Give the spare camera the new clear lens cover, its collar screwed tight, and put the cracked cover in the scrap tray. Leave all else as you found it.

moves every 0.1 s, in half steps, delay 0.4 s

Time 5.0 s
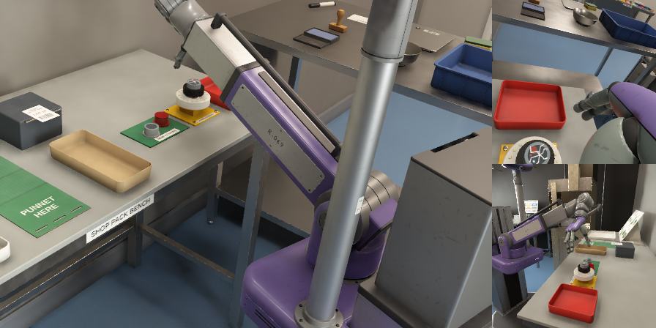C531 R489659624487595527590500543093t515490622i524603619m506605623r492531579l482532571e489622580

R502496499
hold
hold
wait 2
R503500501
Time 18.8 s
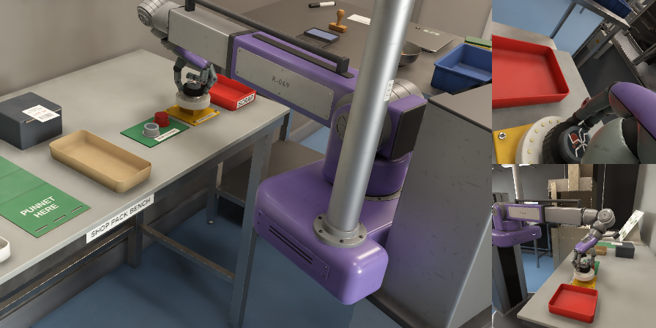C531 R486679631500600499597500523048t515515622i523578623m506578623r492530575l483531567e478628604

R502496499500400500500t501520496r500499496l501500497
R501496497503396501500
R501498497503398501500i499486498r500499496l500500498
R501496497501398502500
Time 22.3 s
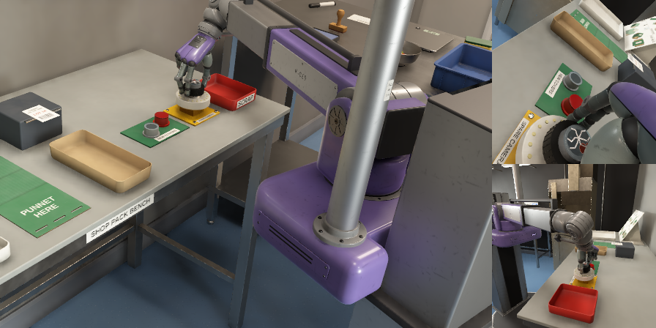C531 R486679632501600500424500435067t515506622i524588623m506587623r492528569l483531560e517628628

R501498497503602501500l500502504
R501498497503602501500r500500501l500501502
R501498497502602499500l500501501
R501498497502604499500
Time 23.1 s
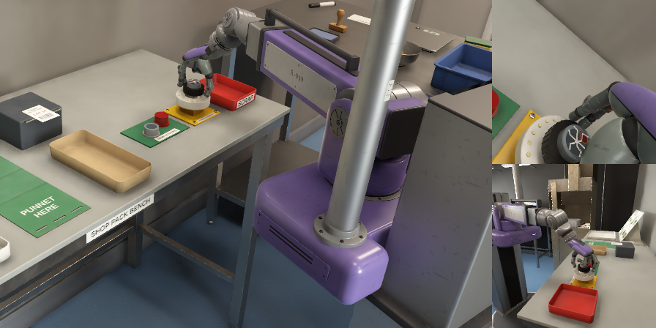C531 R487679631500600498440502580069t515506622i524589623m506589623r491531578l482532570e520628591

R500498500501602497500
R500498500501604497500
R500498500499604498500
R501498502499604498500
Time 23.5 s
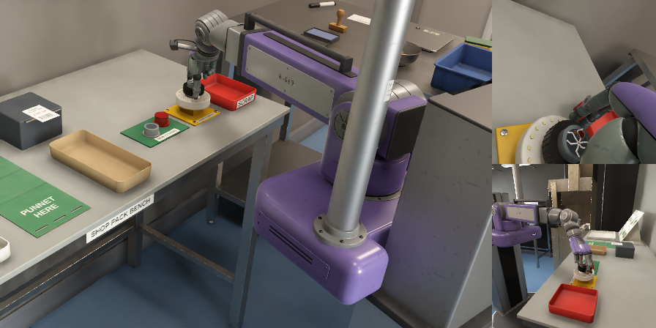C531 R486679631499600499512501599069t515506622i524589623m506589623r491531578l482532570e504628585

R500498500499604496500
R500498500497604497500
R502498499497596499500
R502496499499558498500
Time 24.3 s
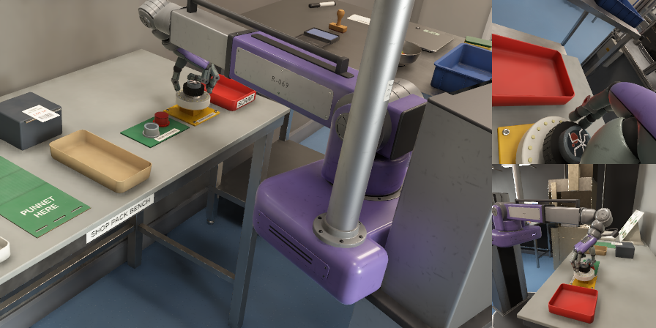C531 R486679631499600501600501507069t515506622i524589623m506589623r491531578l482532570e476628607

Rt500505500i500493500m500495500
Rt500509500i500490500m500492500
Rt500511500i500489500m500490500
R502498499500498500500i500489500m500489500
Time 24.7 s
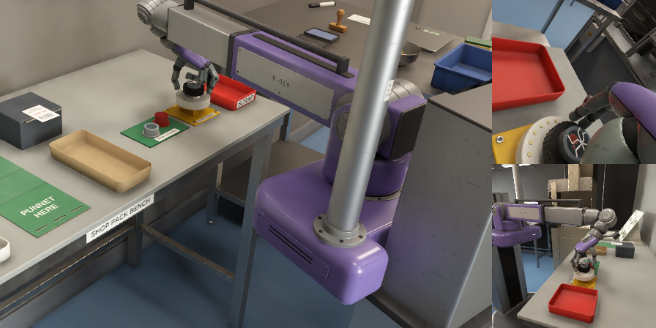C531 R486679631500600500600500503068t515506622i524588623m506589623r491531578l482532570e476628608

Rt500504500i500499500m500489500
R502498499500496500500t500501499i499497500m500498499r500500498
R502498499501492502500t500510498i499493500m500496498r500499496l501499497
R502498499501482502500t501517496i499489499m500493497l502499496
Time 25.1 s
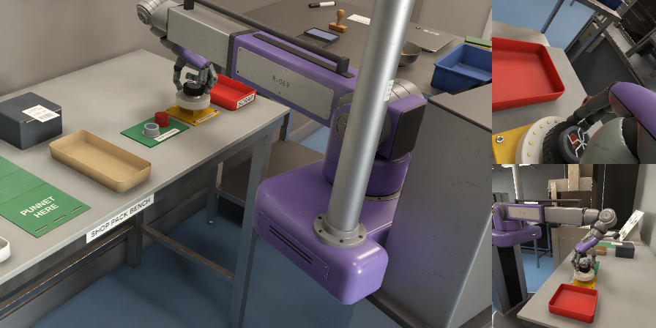C531 R486679631500600500600500503051t515514622i524579623m506580623r491531578l482532570e476628608

R502498499500450500500t500516497i499490499r500499496
R502498499500416500500t500520496i499486498m500488498r500499496l502499496
R502496499500402500500t501519496r500499496l501499496
R501496497503398501500r500499496l501499496
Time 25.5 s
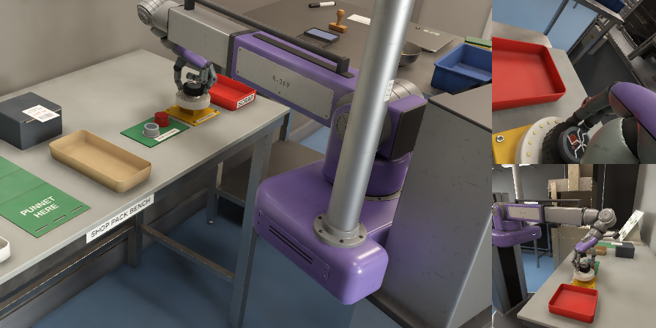C531 R486679631500600500600500508049t516514622i524578623m506578623r491531576l482532568e477628606

R501496497503398501500t501520496r500499496l501499496
R501496497503396501500r500499496
R501496497501398502500r500499496l500500498
R503496497501398502500r500499496l500501498
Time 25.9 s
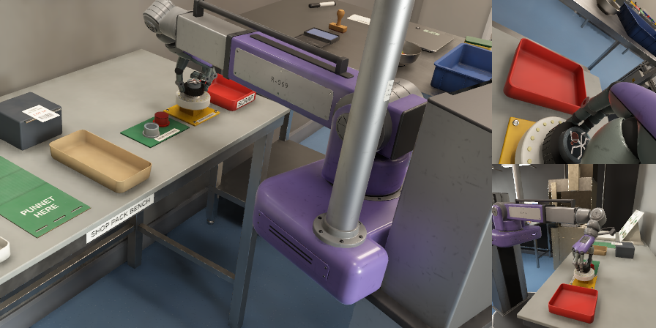C531 R486679632500600499577501564048t515515622i524577623m506577623r492530572l483530563e487628592

R503496497501398502500
R503496497501398502500r500500496l500501499
R504496499501398502500
R504496499501396502500
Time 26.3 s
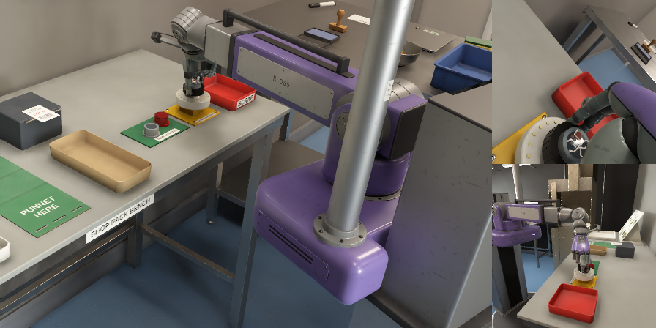C531 R486678632501600499501501600048t515515622i524577623m506577623r492528568l483530559e506627585

R504496499499398504500
R504494499499398503500r500501497l501500500
R504494499499398503500
R504494501497398503500
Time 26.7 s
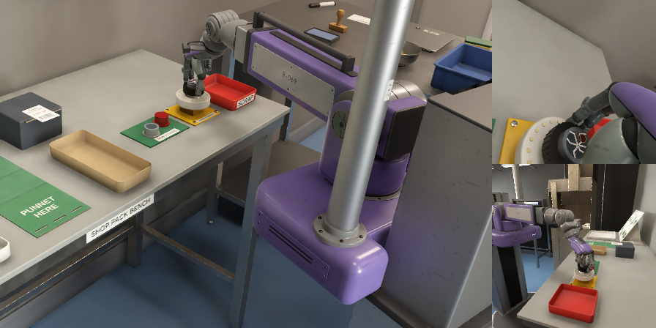C531 R486678631502600500431501573048t516515622i524577623m506577623r492528565l483531557e520627592

R504494501496396501500
R504494501498396501500
R503494501498398501500
R503494501498398501500
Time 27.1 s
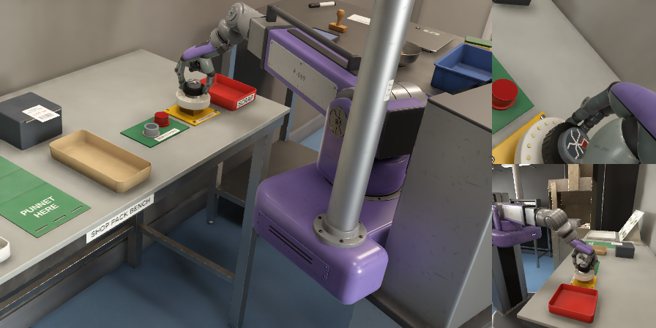C531 R486678631501600501401500515048t516515622i524577623m506577623r492529564l483531556e525627610

R503494501497396499500
R503494501497404499500
R503494501497440499500
R503494501497478499500
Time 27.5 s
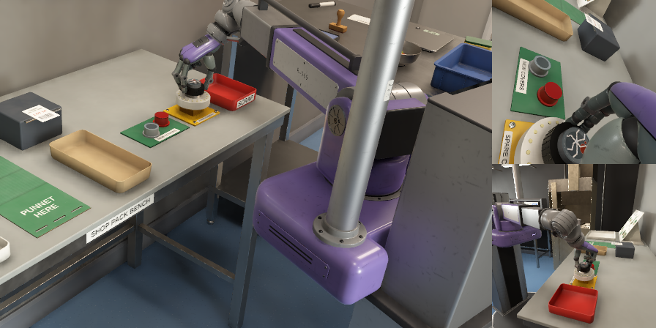C531 R486678631500600501419500442048t516515622i524577623m506578623r492529564l483531556e516627629

hold
hold
R503498501500502500500t500515497i499490499m500491498r500500499
R503500501t500505500i500497500m500497500
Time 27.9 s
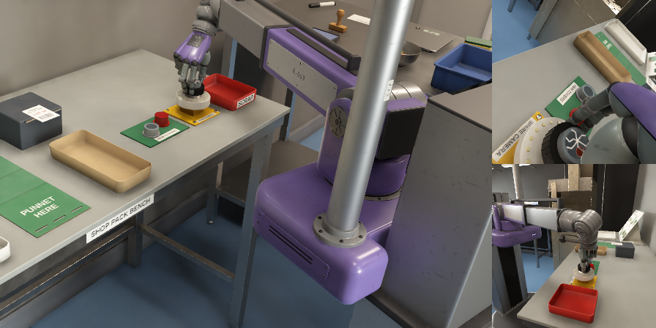C531 R486678631500600500462500408047t516515622i524577623m506578623r492529564l483531556e505627636

R503500501500502500500t500499500i500501500m500501500r499500500l499500500
R503500501500504500500r499500500l499500500
R503500501500508500500t500499500i500501500m500501500r500500499l501500500
R502500499500518500500t500499500r501500500l501500500
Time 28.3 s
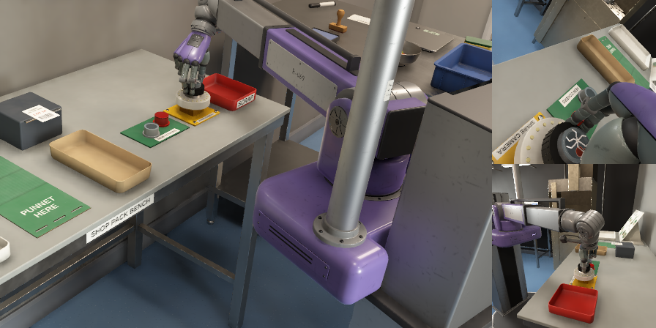C531 R486678631500600500461500408048t516515622i525577623m506578623r493529564l483531556e505627636

R502498499500550500500t500497500i500502500m500502500
R502498499500584500500t500494500i499507500m500508499r500500503l500500502
R502498499500600500500t500492500i498511500m500511499r499500503l500500509
R502498499501602502500t499495499m500508499r499501509l500500507
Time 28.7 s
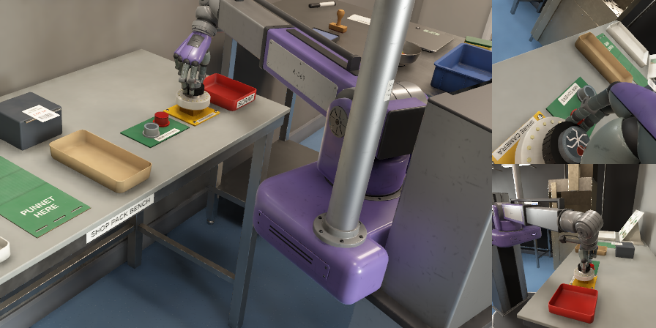C531 R486678631500600500457500410052t516513622i525579623m507580624r492529564l483531556e507628635

R501496497501604502500t499498500i500503500m500502500l499501509
R503496497503602501500r499501504l500501506
R501498497503602501500r499501503l500501505
R501498497503602501500r500501503l500501504
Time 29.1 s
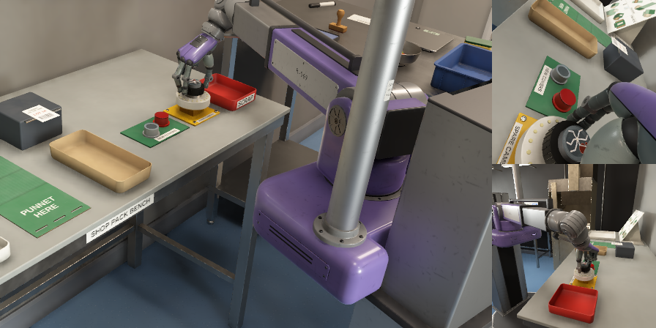C531 R486679632501600499413501451067t516507622i524588623m507589623r492529568l483530561e520628624

R501498497503602501500r500501503
R501498497502602499500
R501498497502602499500l500501502
R499498498502602499500
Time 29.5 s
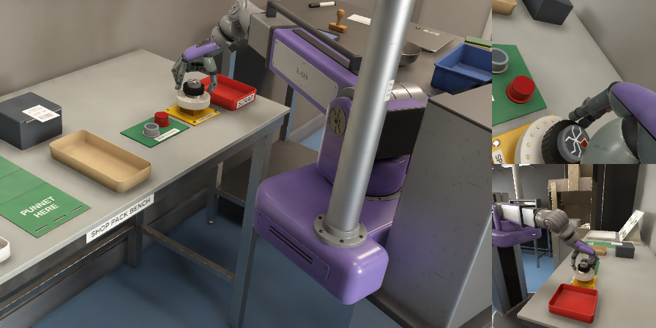C531 R486678632500600499406501535069t515506622i524589623m507589623r491531576l482531568e525627604

R499498498502602499500
R499496498504604499500
R500496500503602497500
R500498500501602497500
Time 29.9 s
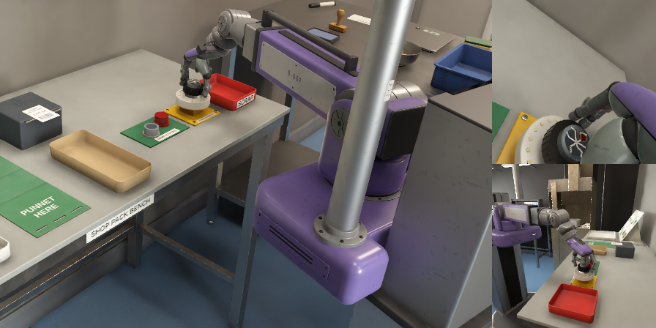C531 R487679631500600498448501585069t515506622i524589623m507589623r492531578l482532570e517627588

R500498500501602497500
R500498500499604498500
R501498502499604498500
R500498500499602498500
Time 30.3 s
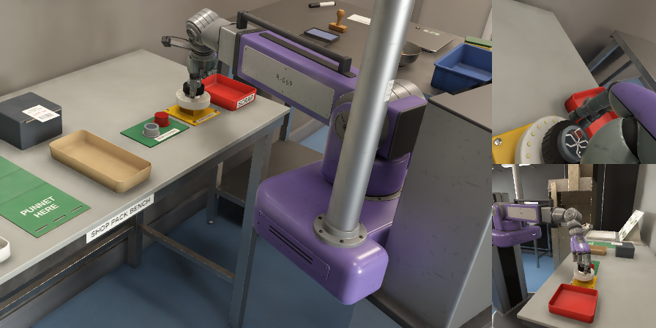C531 R486678631499600499530501595069t515506622i524589623m507589623r492531578l481532570e499627585

R500498500497602497500
R502498499497596497500
R502498499499560498500
R502496499499522498500
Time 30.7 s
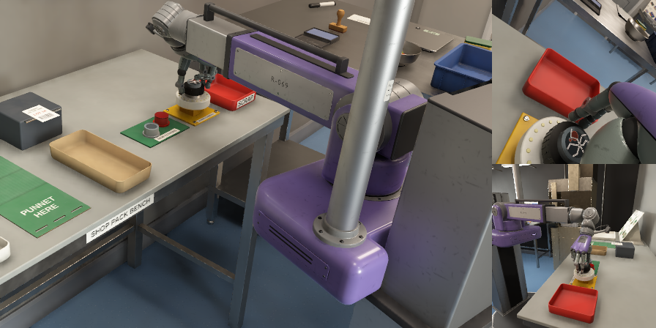C531 R486678631498600501588501547069t515506622i524589623m507589623r492531578l481532570e482627597

hold
hold
Rt500502500m500498500
Rt500505500i500497500m500495500
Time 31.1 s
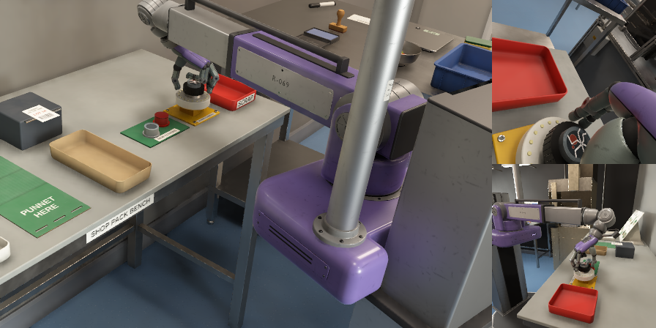C531 R486678631500600501600500503069t515506622i524589623m507589623r492531578l481532570e476628608

R502500499498498501500t500508500i500493500m500492500
Rt500511500i500490500m500490500
R502498499500498500500i500489500m500489500
R502498499500496500500t500506500i500489500m500489500
R502498499500492500500t500497499i499500500m500498499
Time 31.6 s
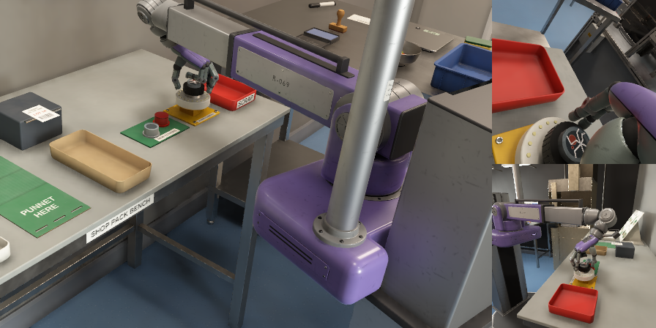C531 R486678631500600500600500503063t515509622i524587623m507586623r492531578l481532570e476628608

R502498499501484502500t500505498i499497499m500495498r500499497l501500498
R500498500501450502500t501514497i499494499m500493497r500499496l502499496
R502496499500416500500t501517497i499492499m500491497r500499496
R502496499502402499500t501517497i499489499m500487497r500499496l502499496
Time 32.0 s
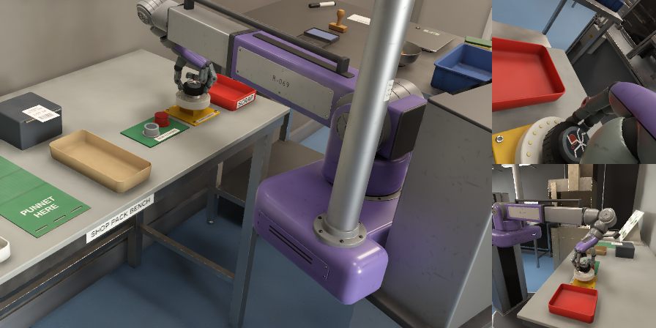C531 R486678631500600499600500506049t515514623i524578623m507578624r492531578l481532570e476628608

R502496499503398501500t501519496i499489499r500499496l502499496
R501496497503398501500r500499496
R501496497503398501500t500519496r500499496l501499496
R501496497501396502500
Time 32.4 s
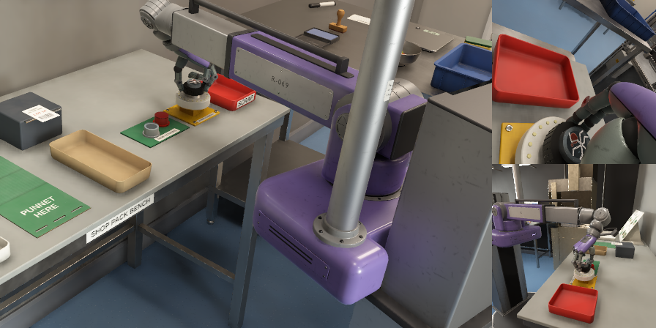C531 R486678631500600499588501548048t516515622i523578623m506578622r492530575l483531567e483627595

R504496499501396502500r500499496l500500497
R504496499503398501500r500499496
R503494497503398501500
R504494499501398502500r500500496l501501498
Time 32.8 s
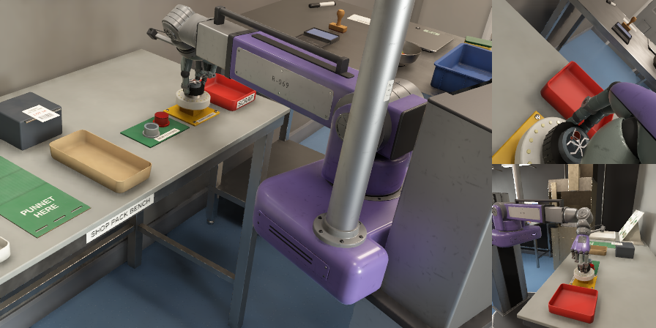C531 R486678631500600499529501596047t515515622i524577623m506578623r492529571l484530562e501627585

R504494499499396503500
R504494499499398503500
R504494499499398504500r500500497l500500499
R504494501499398504500
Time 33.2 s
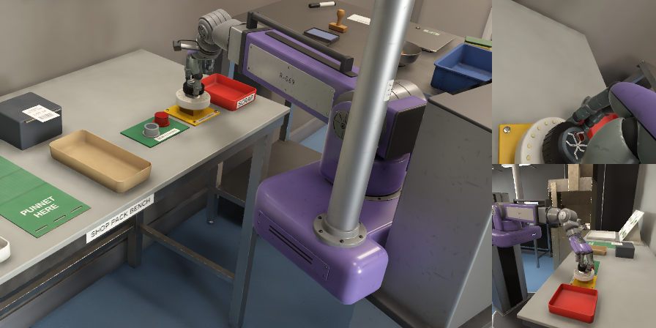C531 R486678631501600500455501589047t515516622i524578623m507578623r492528567l483530559e517627589

R503494501499398503500
R503494501498396501500
R503494501498396501500
R503494501498398501500
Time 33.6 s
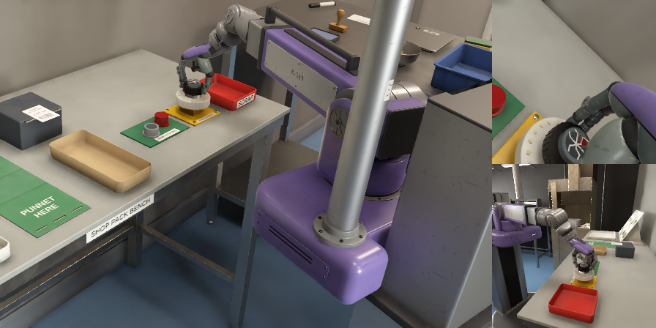C531 R486678631501600500406501533047t515516622i524578623m507578623r492528565l483531557e525627605

R503494501498396501500
R503494501498398501500
R503492501497404499500
R503492501497440499500
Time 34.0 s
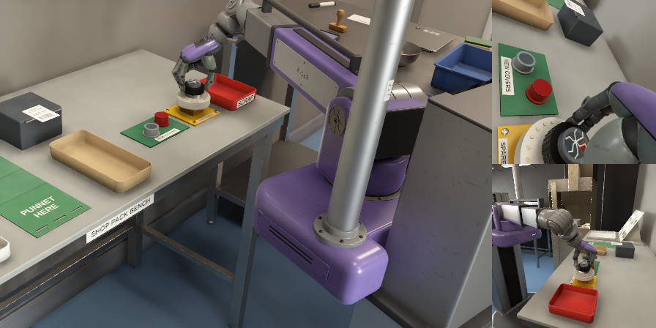C531 R486678631500600501409501458047t516516622i524577623m507578623r492528564l483531556e519627625

R503494501497478499500t499518496i499489499m499487497
hold
hold
R503496501t499514497i499492499m500490498
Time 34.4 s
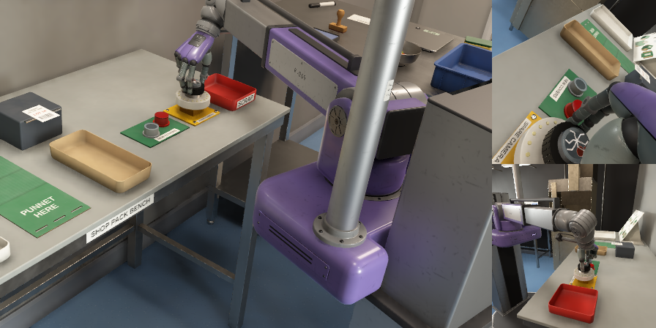C531 R486678631500600500458500409048t516516622i524578623m507578623r492528564l483531556e506627636

R503500501500502500500t500505500i500497500m500497500
Rt500499500i500501500m500501500r500500501
R502500499500504500500r500500501
R500500500500508500500t500499500i500501500m500501500r500500499
R502498499500518500500t500499500r500500499
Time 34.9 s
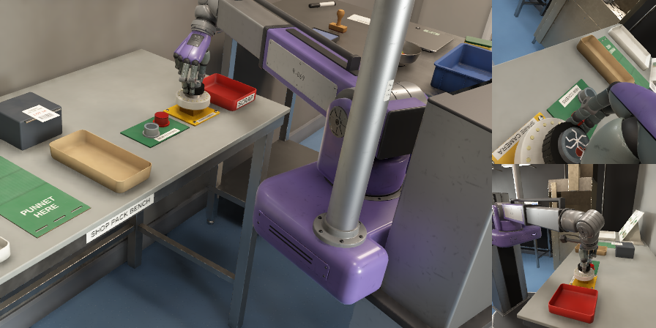C531 R486678631500600500461500408049t515515622i524578623m506579623r492528564l483531556e505627636

R502498499500552500500t500497500i500503500m500503500
R502498499501588502500t500494500i500507500m500507500r500500503l500500503
R502498499501604502500t500492500i499510500m500510499l500500508
R504498499500610500500t500495500i499507500m500507500r499502508l500500506
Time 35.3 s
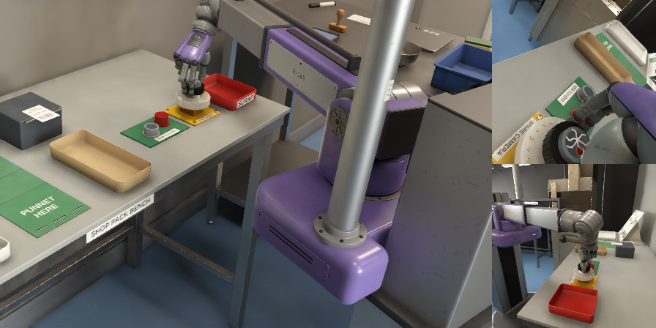C531 R486678631500600500455500411052t515514622i524580623m506581623r492528564l483531556e507627636

R501498497501610502500m500503500r499501506l499501509
R501498497503608501500i500499500
R501496497503608501500m500499500r500501503
R501496497503608501500r500501503
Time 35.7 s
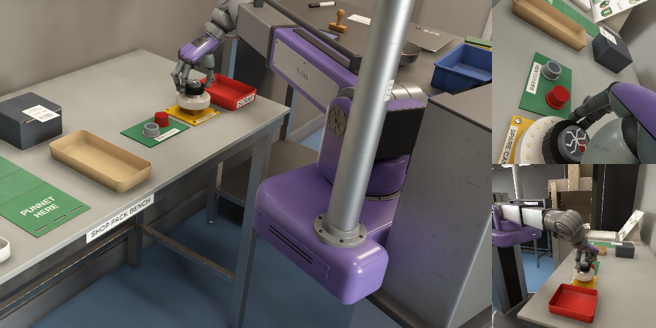C531 R486678632501600499407500463069t515506622i524590623m506590623r492529569l483530562e521627623

R501498497502608499500r500501503l501501502
R501498497502608499500r499501503l501501502
R499498498504608499500l500501502
R499498498504608499500l500501502
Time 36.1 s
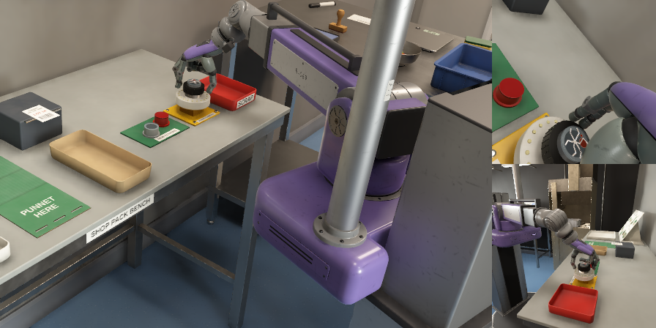C531 R486678632500600499409501542068t515506622i524589623m506590623r492530575l482531567e524627602

R499498498504608499500
R500498500502608499500
R500496500501608497500
R500496500501608497500
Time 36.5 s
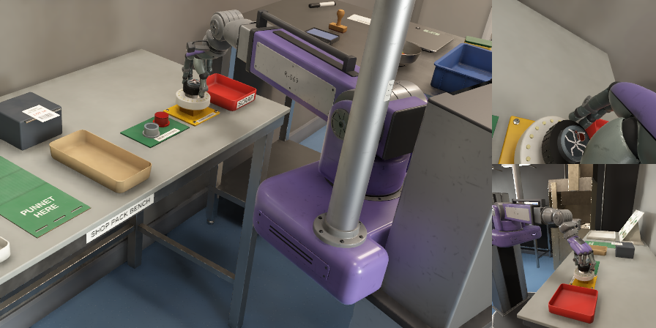C531 R486678631500600498478501598068t515506622i524589623m506589623r491531578l482532570e514627587

R500498500501610497500
R501498502499608496500
R500498500499608496500
R502498499499602498500
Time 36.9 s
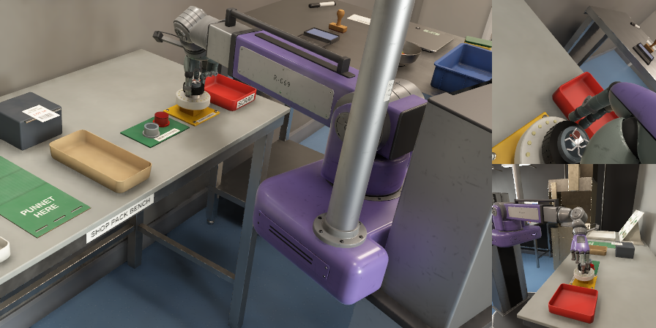C531 R486678631498600500547501588068t515506622i524589623m506589623r491531578l482533570e495627587

R502498499499564498500
R502498499497522499500
R502498499497504499500
hold
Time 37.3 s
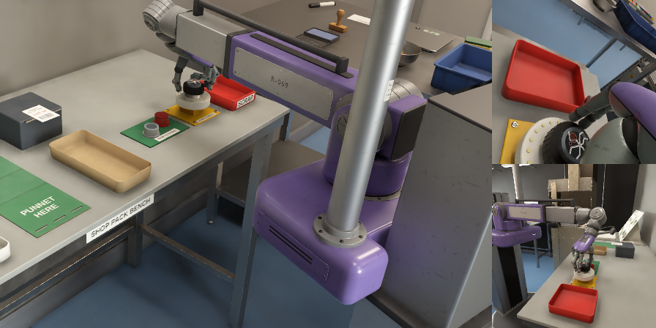C531 R486678632499600501597501523068t515506622i524589623m506589623r491531578l482533570e479627601

R502498499t500502500i500497500m500499500
Rt500505500i500493500m500495500
R502496499t500508500i500491500m500492500
R502496499500498500500t500511500i500490500m500489500
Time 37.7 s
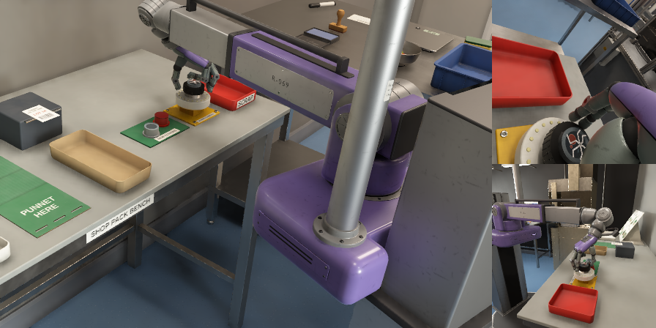C531 R486678631500600500598500518068t515506622i524589623m506589623r491531578l482533570e477627604

Ri500489500m500489500
R502498499500498500500t500502500i500498500m500489500
R502498499500496500500t500499499i500498500m500499499
R502500499500492500500t500508498i499495499m500497498r501499496l501499498
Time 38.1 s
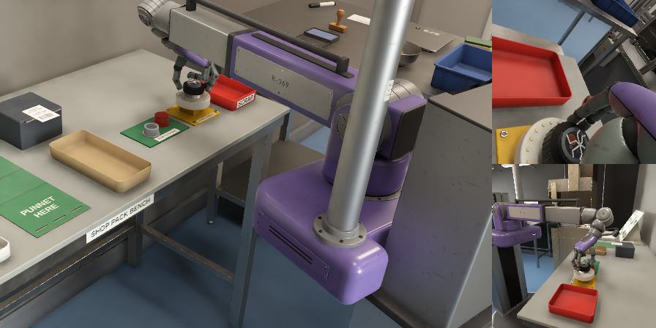C531 R486678631500600500598500519051t515514622i524579623m506580623r491531578l482533570e477627604

R502500499500482500500t501517497i499491499m500494497l501499496
R502498499501450502500t500517497i499491499m500492498r500499496l502499496
R502496499501416502500t500519496i499487499m500489498r500499496l502500496
R501496497500400500500r500499496l502500496
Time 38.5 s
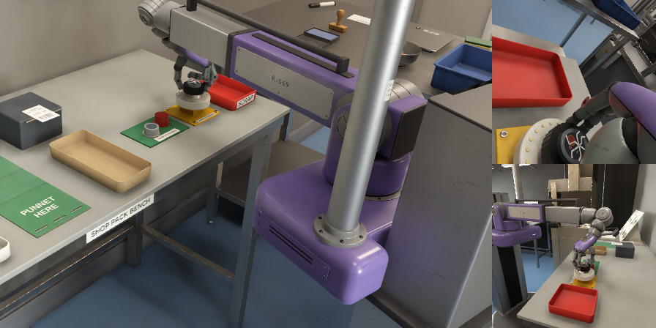C531 R486678631500600500597500522050t516513622i524578623m506578623r491531578l482532570e478627604

R501496497500396500500r500499496l501499496
R504496499501396502500m500488498r500499496l500499496
R504496499503396501500r500499496l500499496
R503496497503396501500
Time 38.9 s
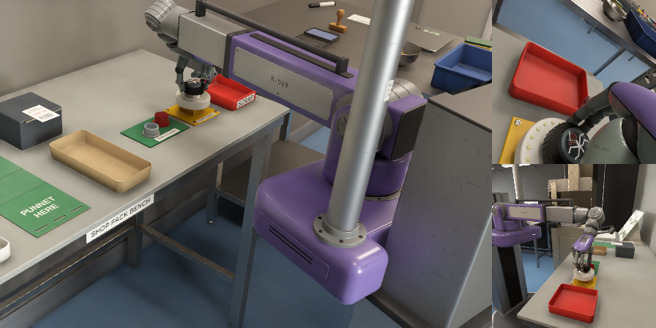C531 R486678631500600499572501569048t516515622i524577623m506578623r492530573l484532564e486627592

R503496497501396502500t500519496m500489497r500499496l500500498
R504496499501398502500
R504496499499398503500r500500496l500501498
R504496499499396503500
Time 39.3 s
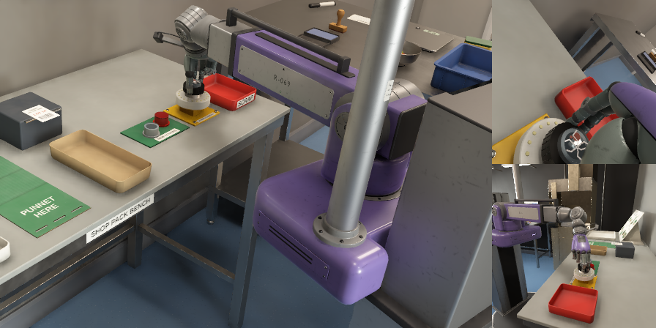C531 R486678631501600499502501600047t516515622i524577623m506578623r492529569l483530559e505627585

R504496501499396504500
R504496501499396503500r500501497
R504496501499396503500
R503496501499396503500
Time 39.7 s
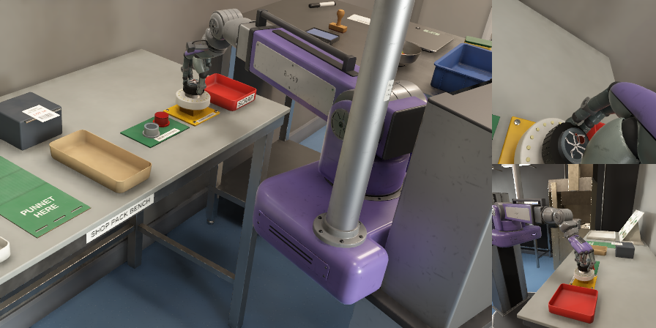C531 R486677631502600500431501573047t515515622i524577623m506578623r492528566l483531557e520626592

R503496501498402501500
R503496501496438501500
R503498501496478501500
R504498499
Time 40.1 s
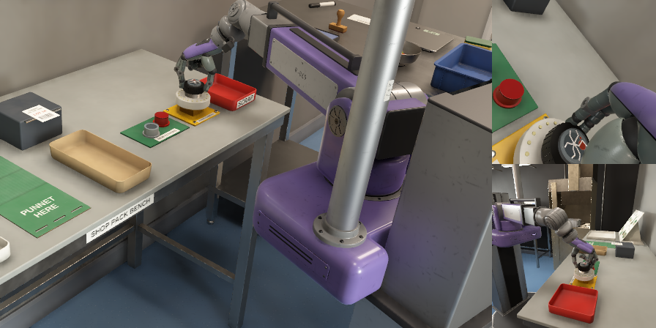C531 R486677631500600502400501495047t515515622i524577623m506578623r492529564l483531556e524626610

hold
hold
hold
R502484499t502517497m500489498
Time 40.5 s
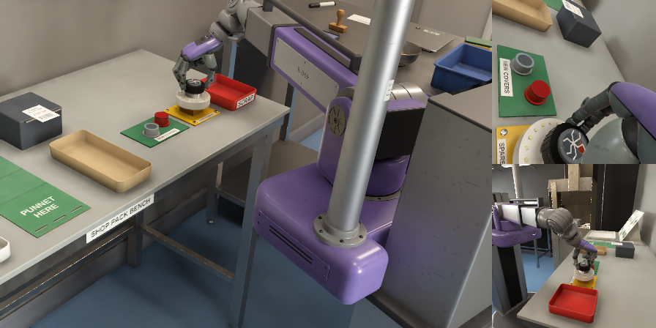C531 R486677631500600500403500477047t515515622i524577623m506578623r492529564l483531556e523626618

R502470499t502516497i498489499m500490498
R502462499t502515497
R505462496t501515497i499490499m500491498
R524462484500502500500
R547468469500506500500
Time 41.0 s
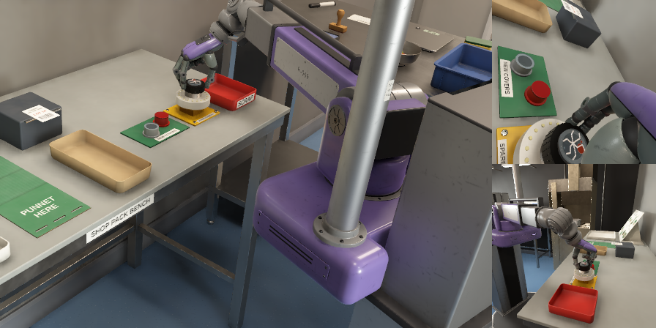C531 R486675631500600500403500477047t515515622i524577623m506578623r492529564l483531556e523624619

R567494454500508500500t500514497
R578528448500510500500m500492498
R571558453500510500500
R556580464498510501500
